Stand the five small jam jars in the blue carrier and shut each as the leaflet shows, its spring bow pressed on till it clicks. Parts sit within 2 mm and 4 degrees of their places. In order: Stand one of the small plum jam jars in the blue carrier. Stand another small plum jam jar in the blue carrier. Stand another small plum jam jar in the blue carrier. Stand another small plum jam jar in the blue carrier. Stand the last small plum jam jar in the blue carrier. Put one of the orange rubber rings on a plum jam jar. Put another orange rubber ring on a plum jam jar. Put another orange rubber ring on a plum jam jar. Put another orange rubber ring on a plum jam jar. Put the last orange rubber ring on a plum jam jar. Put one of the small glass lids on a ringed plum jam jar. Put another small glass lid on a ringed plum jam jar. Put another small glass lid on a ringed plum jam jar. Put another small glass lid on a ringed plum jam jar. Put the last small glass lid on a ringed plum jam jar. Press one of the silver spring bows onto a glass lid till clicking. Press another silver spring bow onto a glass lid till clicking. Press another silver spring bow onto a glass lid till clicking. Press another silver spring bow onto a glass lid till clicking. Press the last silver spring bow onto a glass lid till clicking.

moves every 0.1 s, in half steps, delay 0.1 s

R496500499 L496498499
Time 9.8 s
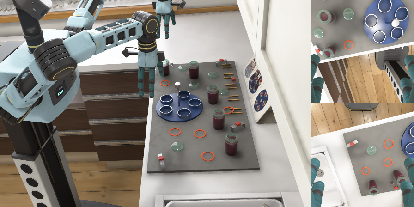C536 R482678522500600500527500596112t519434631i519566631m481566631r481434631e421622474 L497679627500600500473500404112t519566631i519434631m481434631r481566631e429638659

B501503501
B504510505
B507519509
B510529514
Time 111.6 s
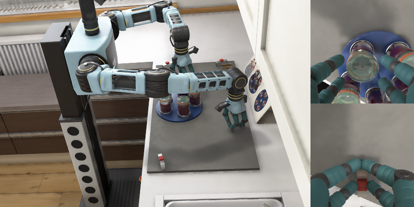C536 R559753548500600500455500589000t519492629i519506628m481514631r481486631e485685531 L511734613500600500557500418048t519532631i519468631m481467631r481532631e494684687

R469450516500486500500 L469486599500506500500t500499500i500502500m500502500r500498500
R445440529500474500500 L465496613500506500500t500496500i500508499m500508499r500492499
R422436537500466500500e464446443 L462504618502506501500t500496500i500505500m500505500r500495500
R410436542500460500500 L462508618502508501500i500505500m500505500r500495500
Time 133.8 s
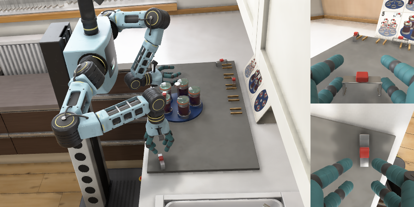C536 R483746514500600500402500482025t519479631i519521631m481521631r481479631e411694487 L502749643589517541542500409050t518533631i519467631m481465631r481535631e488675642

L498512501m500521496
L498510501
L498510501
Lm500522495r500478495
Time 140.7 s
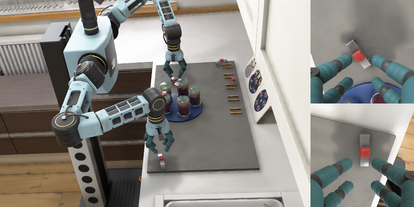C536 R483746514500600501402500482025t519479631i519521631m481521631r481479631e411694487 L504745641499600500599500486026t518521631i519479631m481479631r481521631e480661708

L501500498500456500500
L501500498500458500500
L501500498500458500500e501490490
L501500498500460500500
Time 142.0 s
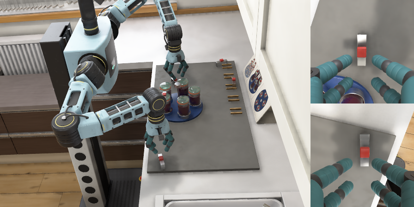C536 R483746514500600501402500482025t519479631i519521631m481521631r481479631e411694487 L505746639500600500591500542026t518521631i519479631m481479631r481521631e481659705

L495536505
L495544505
L495534503
L497520503
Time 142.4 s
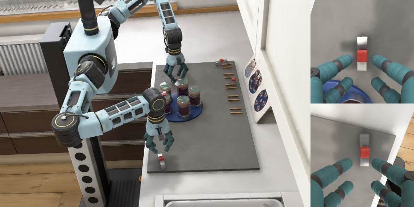C536 R483746514500600501402500482025t519479631i519521631m481521631r481479631e411694487 L504750639500600500591500542026t518521631i519479631m481479631r481521631e482661704

hold
hold
hold
Lt500495500i500504500m500505500r500495500
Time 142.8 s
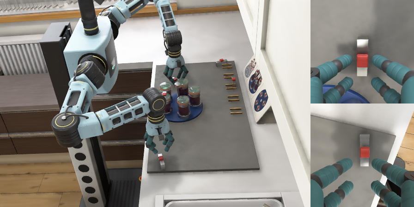C536 R483746514500600501402500482025t519479631i519521631m481521631r481479631e411694487 L504753640500600500591500542026t518521631i519479631m481479631r481521631e483662704

hold
Lt500495500i500504500m500505500
Lt500495500i500504500m500505500r500495500
Lt500495500i500504500m500505500r500495500
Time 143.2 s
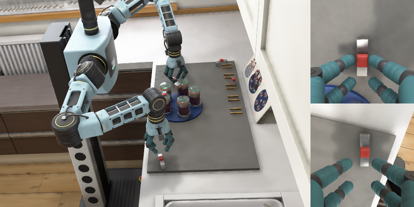C536 R483746514500600501402500482025t519479631i519521631m481521631r481479631e411694487 L504753640500600500591500542015t518514631i519483631m481484631r481516631e483662704

Lt500496500i500504500m500505500r500495500
Lt500499500i500501500m500501500r500499500
Lt500496498i500506498m500504498r500496498
L498498501t500493497i500510496m500508496r500492496
L498482501498502499500
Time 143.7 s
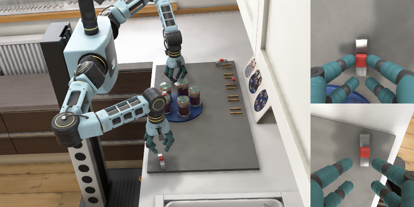C536 R483746514500600501402500482025t519479631i519521631m481521631r481479631e411694487 L504753640500600500591500542012t518512631i519484631m481489630r481511630e483662704

L498460499498506499500i500511496m500506498r500494498
L501432490500514500500r500497499
L504412476500524500500m500503499
L508400455500530500500
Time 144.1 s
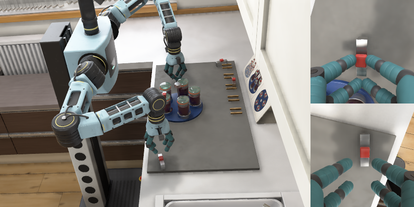C536 R483746514500600501402500482025t519479631i519521631m481521631r481479631e411694487 L504747639500600500592500539011t518512631i519484631m481494628r481507628e481660705

L513398435500534500500e504464454
L517406415500536500500e514468431
L518418401500538500500e520476416
L518444395500536500500e527490406
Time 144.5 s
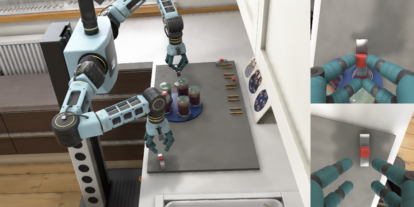C536 R483746514500600500402500482025t519479631i519521631m481521631r481479631e411694487 L507728627500600500599500517011t518512631i519484631m481494628r481507628e483653695

L517470397499534502500e527502406
L514500419498528499500
L509522444498520499500
L505522474
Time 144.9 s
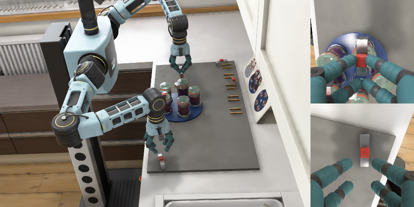C536 R483746514500600500402500482025t519479631i519521631m481521631r481479631e411694487 L510723611499600501600501499011t518512631i519485631m481494628r481507628e486653682

L500514492
L498504499498502499500t500497499i500503499m500504499r500496499
L498500501t500503502i500497503m500496503r500503503
Lt500502501i500498502m500499501r500501501
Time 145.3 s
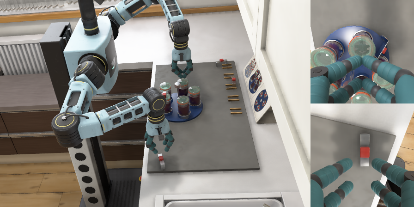C536 R483746514500600500402500482025t519479631i519521631m481521631r481479631e411694487 L511726608499600500600501494000t518506629i519493628m481494629r481507629e488655679

Lt500498499i500504499m500505498r500495498
Lt500502501i500499501m500498501r500502501
L499500504t500509501i500492501m500490501r500509501
L505504503499508498500t500513502i500488502m500487502r500513502
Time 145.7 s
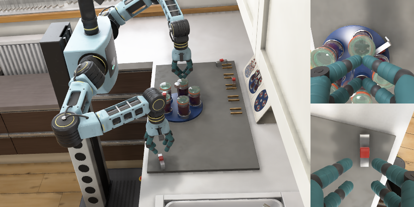C536 R483746514500600501402500482025t519479631i519521631m481521631r481479631e411694487 L511726608499600500600501494001t518509630i519492630m481492630r481508630e488655679

L515508506499516498500i500490501m500490501r500510501
L527512507500528500500
L539512508500536500500t500501500
L547508509500542500500
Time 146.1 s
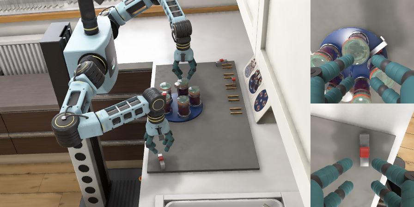C536 R483746514500600501402500482025t519479631i519521631m481521631r481479631e411694487 L514728608500600500599500483023t518520632i519481631m481481631r481519631e488657679

L549506509499544498500
L549508511501544498500
L547514511501544498500
L543522510501544498500
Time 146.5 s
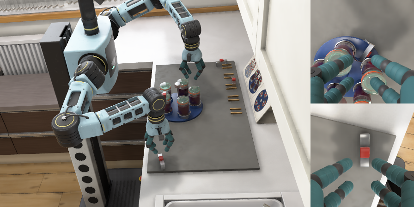C536 R483746514500600500402500482025t519479631i519521631m481521631r481479631e411694487 L523729610500600500590500457023t518520631i519480631m481480631r481520631e490661678

L535532507499544498500
L527540507498544499500
L521546506500544500500
L513546506501542498500
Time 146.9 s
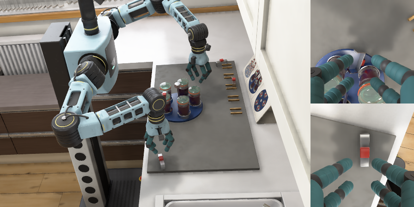C536 R483746514500600501402500482025t519479631i519521631m481521631r481479631e411694487 L530735611499600500576500435024t518520631i519480631m481480631r481520631e492667677

L507544504501540498500
L503536503499532498500
L501528502498524499500
L499516502498514499500
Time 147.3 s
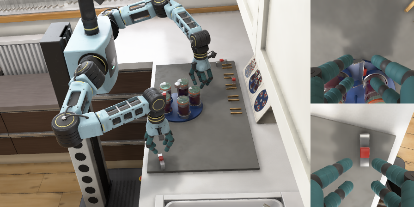C536 R483746514500600501402500482025t519479631i519521631m481521631r481479631e411694487 L532743611500600500559500419024t518520631i519480631m481480631r481520631e494672676

hold
hold
hold
L496522501t500499500i500501500m500501500r500499500
L494546500
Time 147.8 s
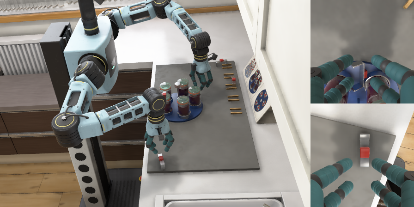C536 R483746514500600501402500482025t519479631i519521631m481521631r481479631e411694487 L532744611500600499555500416024t518520631i519480631m481480631r481520631e494673676

L494560500
L496556501
L499544502
L499530502
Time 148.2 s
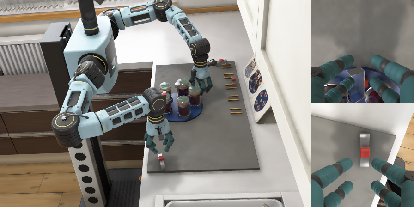C536 R483746514500600501402500482025t519479631i519521631m481521631r481479631e411694487 L531753611500600500555500417022t518519631i519481631m481481631r481519631e495677675

L499514504
hold
hold
hold
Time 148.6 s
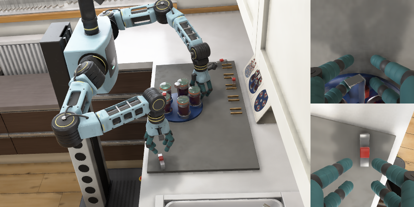C536 R483746514500600501402500482025t519479631i519521631m481521631r481479631e411694487 L532757611500600499555500417022t518519631i519481631m481481631r481519631e495679675

Lt500494500i500505500m500506500r500494500
hold
Lt500494500i500505500m500506500r500494500
Lt500494500i500505500m500506500r500494500
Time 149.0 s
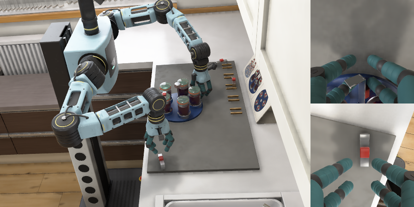C536 R483746514500600501402500482025t519479631i519521631m481521631r481479631e411694487 L532757611500600499555500417011t518513632i519485631m481486631r481514631e495679675

Lt500494500i500505500m500506500r500494500
Lt500494500i500505500m500506500r500494500
Lt500495500i500505500m500506500r500494500
Li500505500
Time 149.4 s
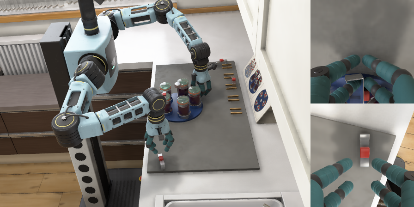C536 R483746514500600501402500482025t519479631i519521631m481521631r481479631e411694487 L532757611500600499555500417000t518506632i519491631m481492632r481508632e495679675

Lt500498499i500503500m500503499r500498499
Lt500496497i500505497m500507496r500493496
Lt500494497i500508496m500510495r500490495
Lm500510495
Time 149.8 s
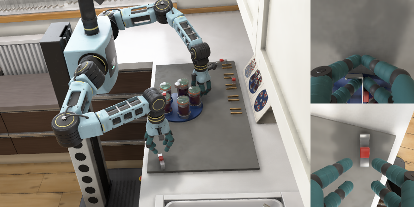C536 R483746514500600501402500482025t519479631i519521631m481521631r481479631e411694487 L532757611500600499555500417000t518505631i519492631m481493632r481507631e495679675

L501498502
L506496508
L517494515
L529494522
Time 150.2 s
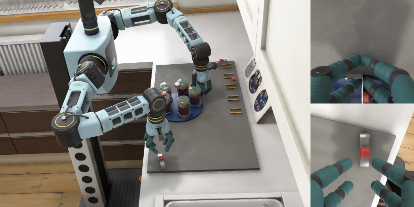C536 R483746514500600501402500482025t519479631i519521631m481521631r481479631e411694487 L532757611500600499555500416000t518504631i519492631m481493631r481507631e495679675

L540494529
L550496536
L551498541501492498500
L547500542501480498500
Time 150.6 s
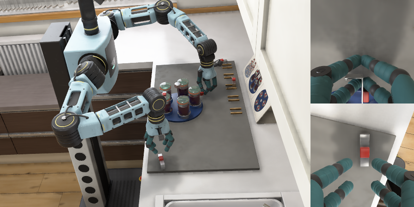C536 R483746514500600501402500482025t519479631i519521631m481521631r481479631e411694487 L540756616500600499555500417000t518504631i519492631m481493631r481507631e495680676

L534500544501468498500
L522500547500462500500
L506500553500460500500e496488532
L492502560500460500500
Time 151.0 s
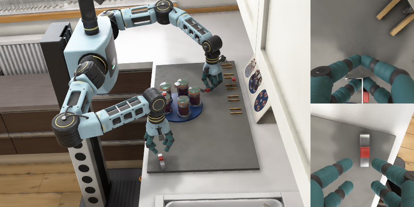C536 R483746514500600501402500482025t519479631i519521631m481521631r481479631e411694487 L546756625500600499572500431000t518504631i519492631m481493631r481507631e495681679

L478502567500460500500
L464502571500460500500
L448504577500460500500
L434504584502460501500
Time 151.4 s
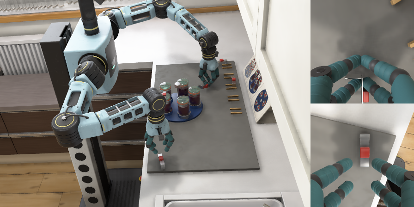C536 R483746514500600501402500482025t519479631i519521631m481521631r481479631e411694487 L541757637501600499587499450000t518504631i519492631m481493631r481507631e492677692

L440504571501468502500
L459502543
L483500518499492502500
hold
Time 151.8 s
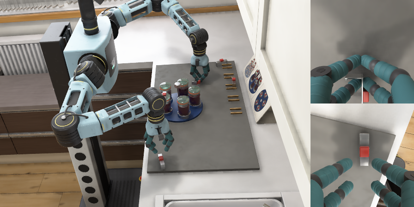C536 R482746515500600500402500482025t519479631i519521631m481521631r481479631e411694487 L533757646501600499593499463000t518504631i519492631m481493631r481507631e488675701

hold
L498500501
hold
L498504501
L498512501
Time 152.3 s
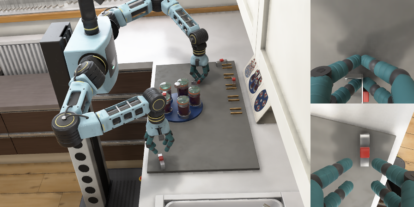C536 R483746514500600500402500482025t519479631i519521631m481521631r481479631e411694487 L533758646500600500593500464000t518504631i519492631m481493631r481507631e488675702

L498514501t500496498i500506497m500508496r500492496
L498510501t500503499i500500498m500500498r500499498
Lt500510500i500493500m500493499r500507499
Lt500512500i500491500m500490500r500510500
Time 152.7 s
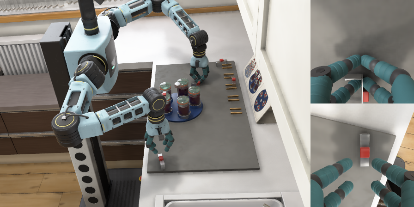C536 R483746514500600501402500482025t519479631i519521631m481521631r481479631e411694487 L533760646500600499593500464000t518506630i519492630m481492631r481508631e488676701

Lt500509501i500492501m500491501r500510501
Lr500505501
Lr500502500
hold
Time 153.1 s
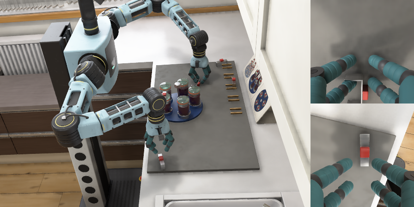C536 R483746514500600501402500482025t519479631i519521631m481521631r481479631e411694487 L533760646500600500593500464017t518517631i519483631m481483631r481517631e488676701

Lm500499500
hold
L499490502
L499474502
L498460499500510500500t500504500i500496500m500497500r500503500
L497456497500524500500
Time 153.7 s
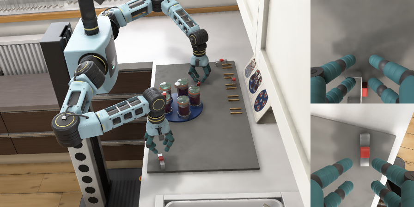C536 R483746514500600501402500482025t519479631i519521631m481521631r481479631e411694487 L533756646500600500593500462019t518518631i519482631m481482631r481518631e488674702

L498464493500538500500t500506500i500494500m500494500r500506500
L498478493500544500500
L498490493500546500500t500506500i500493500m500493500r500507500
L498494493500546500500i500495500
